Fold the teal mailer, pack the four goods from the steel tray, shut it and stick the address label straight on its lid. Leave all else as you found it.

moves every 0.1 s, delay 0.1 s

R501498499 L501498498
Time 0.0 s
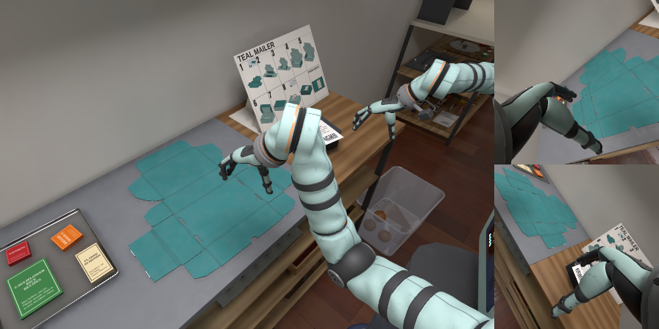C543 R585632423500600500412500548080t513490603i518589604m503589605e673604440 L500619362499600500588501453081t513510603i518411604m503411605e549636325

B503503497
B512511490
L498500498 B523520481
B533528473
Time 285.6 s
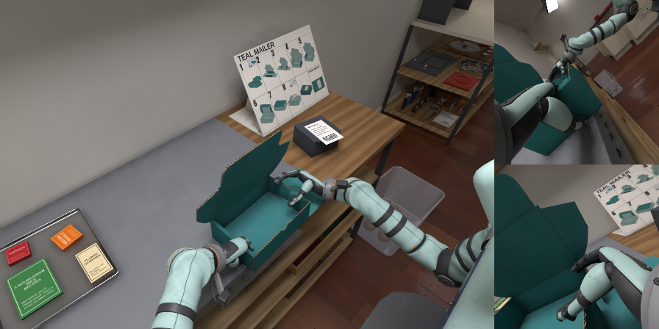C543 R523663399408517463462491592061t505491602i517560605m507568607e627679348 L497677352520595524438531428006t511471604i518453604m504452604e469640255

L501500501497502502500t502490498i499501500m500499500
L502499502496502503500t502492498i499500500
L503498503495501504500t501494498
L504497503494500505500t501496499i501499500m500499501
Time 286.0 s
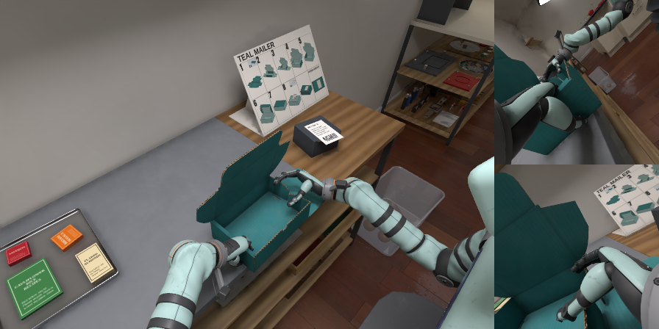C543 R523663399408517464462491592061t505490602i517560605m507567606e627680348 L496677352514598516435521427007t512471604i517452604m504451604e467636259

L504497503493500506500t500498499
L504497503493500506500
L503498503495500505500
Lt500495499
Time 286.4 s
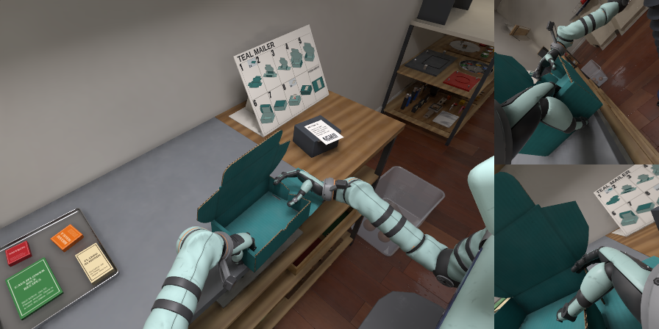C543 R523663399408517464462491592061t504490602i517560605m507567606e627680348 L497677352506600506434508425011t512473605i518450604m503450605e466631263

Lt500492498i500502500m500501499
Lt500491497
hold
Lt500492498
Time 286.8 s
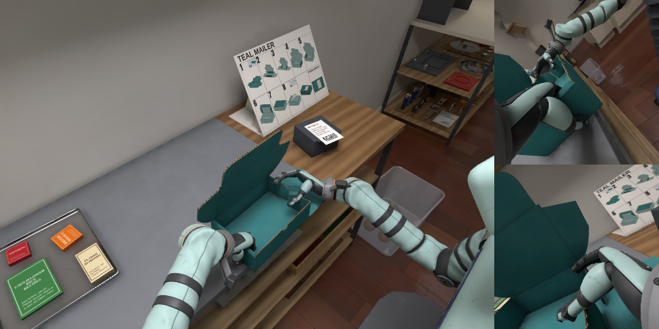C543 R523663399408517464462491592061t504490602i517560605m507567606e627680348 L497677352505600506434508425009t512472604i518451605m503450604e466631263

Lt500495499
L503497502499500501500t500499500i500500499
L503497502498500501500t500501500i500499500m500499500
L502498502t500501500i500498500m500498500
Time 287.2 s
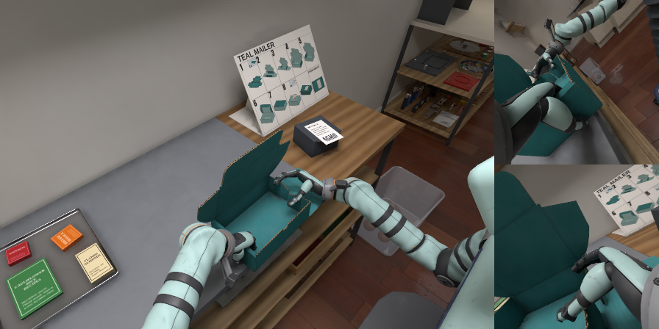C543 R523663399408517464462491592061t504490602i517560605m507567606e627679348 L498676352504600505434506425012t512475605i518450604m503450604e466630264

Lt500501499i500497500m500497500
Lt500501499i500497500m500497500
Lt500502499i500496500m500497500
hold
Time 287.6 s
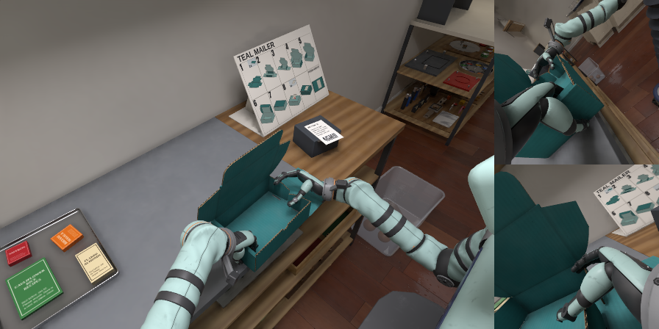C543 R523663399408517464462491592061t504490602i517560605m507567606e627679348 L498676353504600504434506425019t512477604i518446605m503446605e466630265

Lm500498500
hold
Li500501500
Lm500501500
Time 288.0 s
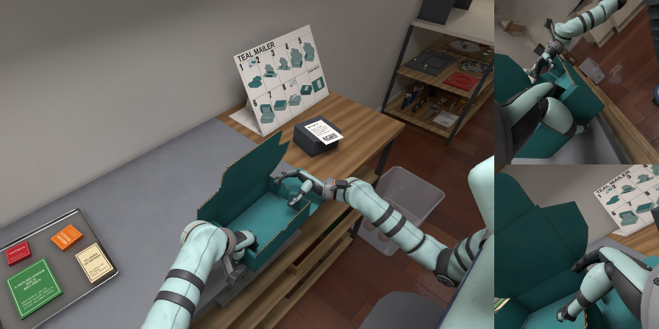C543 R523663399408517464462491592061t504490602i517560605m507567606e627679348 L498676353504600504434506425022t512478604i518444605m503444605e466630265

Li500502500
hold
Li500502500
hold
hold
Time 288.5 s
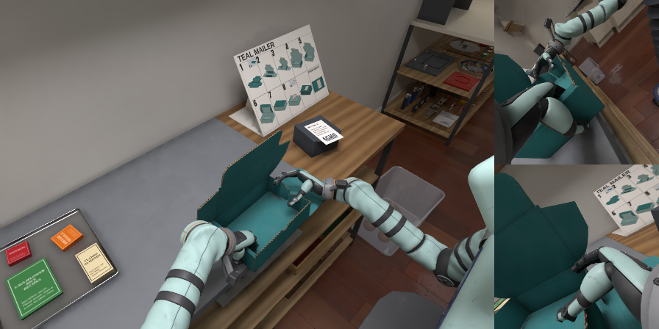C543 R523663399408517464462491592061t504490602i517560605m507567606e627679348 L498676353504600504434506425021t512478604i518445605m503444605e466630265

L498498500503500503500
L496498502506500506500i500502499
L496497503508499507500
L495496503509499508500
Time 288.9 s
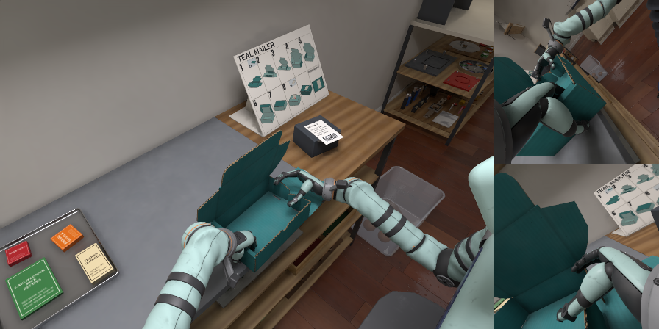C543 R523663399408517464462491592061t504490602i517560605m507567606e627679348 L496676354497599512434507425021t512478604i518446605m503445605e466631263

L495496503510499508500
L495497504511499508500
L494498504510499509500
L494498503509499508500
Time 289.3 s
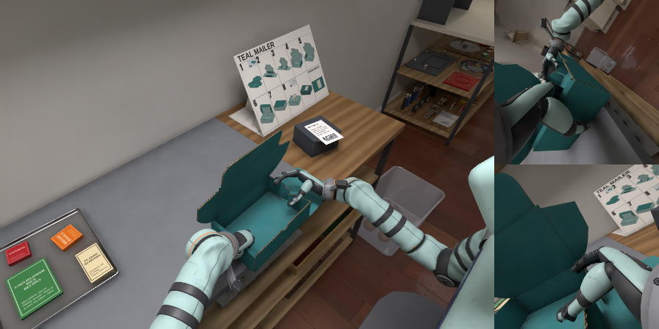C543 R523663399408517464462491592061t504490602i517560605m507567606e627679348 L493674356484595526434510426020t512478604i518446605m503445605e466633259

L496498503509499507500
L497498503507499506500
L498498502504500504500
hold
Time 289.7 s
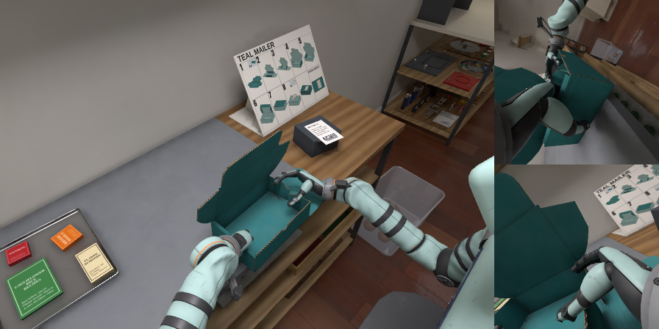C543 R523663399408517464462491592061t504490602i517560605m507567606e627679348 L491674357476590536434512426020t512478604i518446605m503445605e466635256

hold
hold
L499500499t501496501i499498501m500504501
L499501498
Lt501496500m500499500
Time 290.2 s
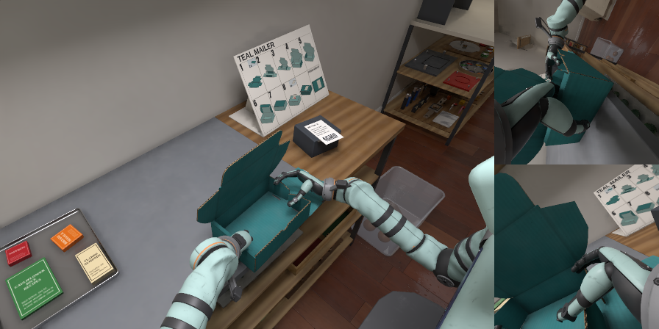C543 R523663399408517464462491592061t504490602i517560605m507567606e627679348 L491674357476590536434511426018t512476605i518444605m503446606e466635256

Lt500499500i500501500m500502499
Lt501493497i500506498m500504498
L500499500t502483494i500512496m500509497
Lt503474488i499518493m501511495
